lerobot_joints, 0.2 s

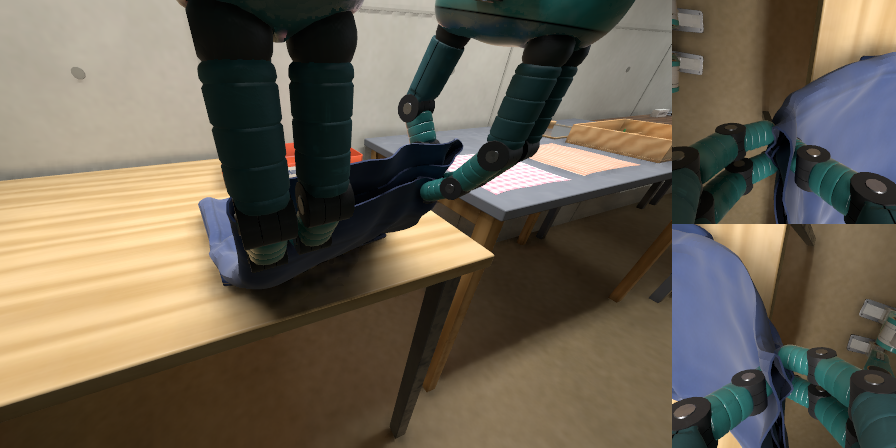R joints 89 73 -73 138 -94 79 69, 343 -171 192, 20 6 -98, -94 -28 -21, 0, tips 0 -8 146, 12 4 146, -12 6 148. L joints 117 30 -90 118 93 -73 -64, 320 -41 192, 21 1 -98, 97 8 21, 0, tips 0 5 145, 12 -13 146, -12 -10 148. Torso joints 486. Base. Head -20 32. Camera 193 -31 265, 80 -29 -53, -34 -94 0
{"right_j1.pos": 89.4, "right_j2.pos": 73.4, "right_j3.pos": -73.3, "right_j4.pos": 138.3, "right_j5.pos": -94.4, "right_j6.pos": 78.6, "right_j7.pos": 69.5, "right_grip.pos": 0, "right_thumb_x.pos": 0.0, "right_thumb_y.pos": -8.3, "right_thumb_z.pos": 145.8, "right_index_x.pos": 11.5, "right_index_y.pos": 4.5, "right_index_z.pos": 146.4, "right_middle_x.pos": -11.5, "right_middle_y.pos": 5.7, "right_middle_z.pos": 147.9, "left_j1.pos": 116.9, "left_j2.pos": 30.0, "left_j3.pos": -89.9, "left_j4.pos": 117.5, "left_j5.pos": 93.0, "left_j6.pos": -73.4, "left_j7.pos": -64.5, "left_grip.pos": 0, "left_thumb_x.pos": 0.0, "left_thumb_y.pos": 4.5, "left_thumb_z.pos": 145.4, "left_index_x.pos": 11.5, "left_index_y.pos": -12.8, "left_index_z.pos": 145.8, "left_middle_x.pos": -11.5, "left_middle_y.pos": -9.9, "left_middle_z.pos": 147.8, "t1.pos": 486.4, "forward.pos": 0.0, "left.pos": 0.0, "turn_left.pos": 0.0, "pan.pos": -20.0, "tilt.pos": 32.0}

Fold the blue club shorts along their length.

{"right_j1.pos": 90.4, "right_j2.pos": 73.4, "right_j3.pos": -72.3, "right_j4.pos": 136.9, "right_j5.pos": -93.7, "right_j6.pos": 78.9, "right_j7.pos": 69.0, "right_grip.pos": 0, "right_thumb_x.pos": 0.0, "right_thumb_y.pos": 24.1, "right_thumb_z.pos": 124.9, "right_index_x.pos": 11.5, "right_index_y.pos": -19.3, "right_index_z.pos": 132.3, "right_middle_x.pos": -11.5, "right_middle_y.pos": -21.8, "right_middle_z.pos": 131.9, "left_j1.pos": 117.8, "left_j2.pos": 31.4, "left_j3.pos": -89.4, "left_j4.pos": 117.3, "left_j5.pos": 92.9, "left_j6.pos": -74.1, "left_j7.pos": -66.2, "left_grip.pos": 0, "left_thumb_x.pos": 0.0, "left_thumb_y.pos": -10.4, "left_thumb_z.pos": 137.3, "left_index_x.pos": 11.5, "left_index_y.pos": -3.5, "left_index_z.pos": 142.3, "left_middle_x.pos": -11.5, "left_middle_y.pos": 6.2, "left_middle_z.pos": 140.8, "t1.pos": 486.5, "forward.pos": 0.0, "left.pos": 0.0, "turn_left.pos": 0.0, "pan.pos": -20.0, "tilt.pos": 32.0}
